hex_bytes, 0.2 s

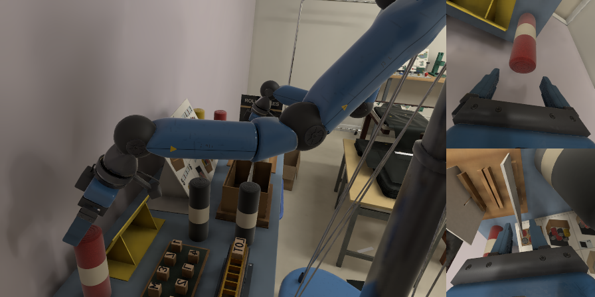R 122 494 1132, -33 94 7, -21 0 -98, 36. L -256 406 471, -53 85 -3, 4 0 -100, 86. Camera 626, 3 44 90, 100 -6 0

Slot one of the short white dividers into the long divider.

84D8028C78008008009CD80080080080080080015D
